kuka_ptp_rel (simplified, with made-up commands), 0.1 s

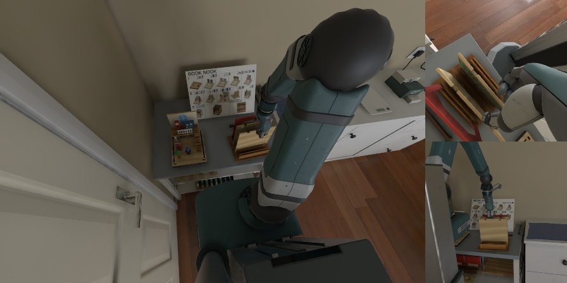R joints 19 17 131 33 150, 432 -122 1003, 59 12 -80, -78 -16 -60, 24, tips 15 34 125, 23 72 99, 5 74 105. Torso joints 718. Base. Head -10 61. Camera 5 162 1652, 48 -8 -87, -17 -99 0

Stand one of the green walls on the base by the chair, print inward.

PTP_REL {A1 0.26, A2 0.10, A3 -0.05, A4 -0.02, A5 0.64}
GRIP(23.5)
